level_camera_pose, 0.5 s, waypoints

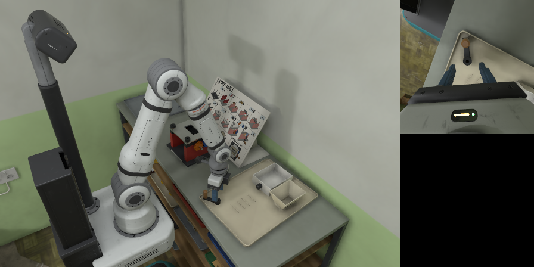R 69 953 876, 0 100 0, 40 0 92, 57. Base. Camera 1018, 0 60 80, 100 0 0
R517738469500600500540500592057 B500500500

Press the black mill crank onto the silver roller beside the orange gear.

R517747469500600500540500591035 B501500500
